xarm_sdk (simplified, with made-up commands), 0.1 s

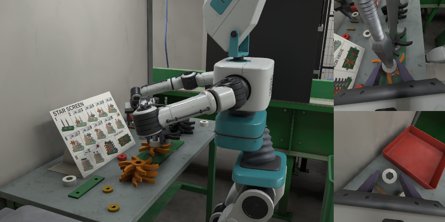R 705 -337 21, 27 -51 -82, -88 -48 0, 74. L 424 29 76, 11 -56 -82, -98 -19 0, 50. Base. Camera -137 1348 630, 34 -90 -27, -93 -36 1
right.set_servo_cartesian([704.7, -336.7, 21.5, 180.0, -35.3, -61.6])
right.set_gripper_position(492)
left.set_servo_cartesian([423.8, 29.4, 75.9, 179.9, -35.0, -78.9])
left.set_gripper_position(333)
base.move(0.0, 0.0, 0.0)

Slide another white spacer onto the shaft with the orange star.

right.set_servo_cartesian([704.7, -336.7, 21.5, 179.9, -35.3, -61.5])
right.set_gripper_position(227)
left.set_servo_cartesian([424.6, 30.0, 74.7, 180.0, -35.0, -78.9])
left.set_gripper_position(506)
